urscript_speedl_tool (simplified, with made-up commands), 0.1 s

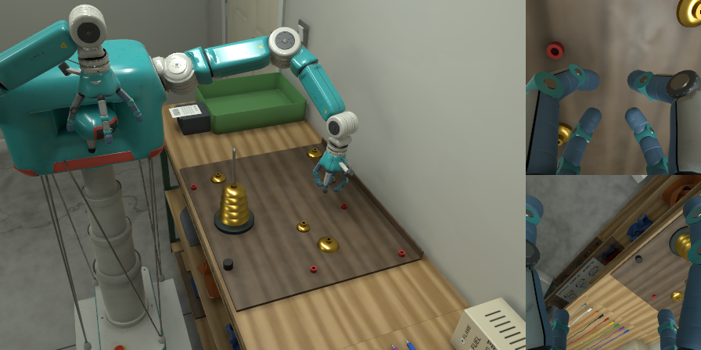R -329 545 916, 0 100 0, 94 0 34, 126, tips 0 -73 123, 72 0 123, 0 72 123, -72 0 123. L 232 893 1159, -8 100 -2, -40 -5 -91, 35, tips 0 24 123, 24 0 123, 0 -24 123, -24 0 123. Base. Camera 998, 2 60 80, 100 -3 0

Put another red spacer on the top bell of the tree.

right: speedl(in_tool([0.000, 0.000, 0.000, 0.00, 0.00, 0.00]), a=5)
right: rq_move(0)
right: set_thumb([0.000, 0.000, 0.000])
right: set_index([0.000, 0.000, 0.000])
right: set_middle([0.000, 0.000, 0.000])
right: set_ring([0.000, 0.000, 0.000])
left: speedl(in_tool([0.142, -0.091, 0.088, 0.21, 0.15, 0.07]), a=5)
left: rq_move(184)
left: set_thumb([0.000, 0.000, 0.000])
left: set_index([0.000, 0.000, 0.000])
left: set_middle([0.000, 0.000, 0.000])
left: set_ring([0.000, 0.000, 0.000])
set_base([0.000, 0.000, 0.00])
